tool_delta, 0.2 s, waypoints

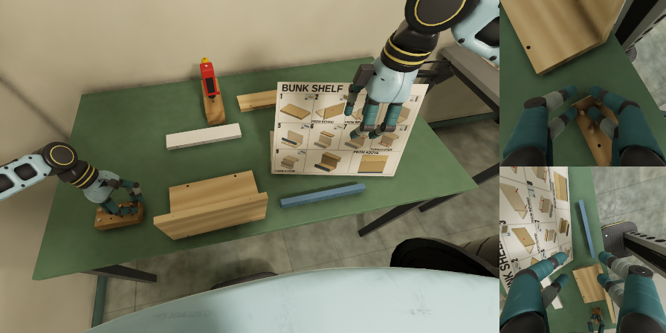R 226 337 310, 0 100 0, -3 0 -100, 43, tips 19 -30 131, 19 29 132, -19 30 131, -19 -30 131. L -342 613 241, 44 89 -13, -28 -1 -96, 16, tips 19 16 131, 19 -16 131, -19 -16 131, -19 16 131. Base. Head -12 59. Camera 675, 0 86 52, 100 0 0

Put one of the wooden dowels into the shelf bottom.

R499500500500500500499t500500501i500499500m500499500r500500500 L502500500502501501499t500499500i500501500m500500500r500503502 B500500500 E501500
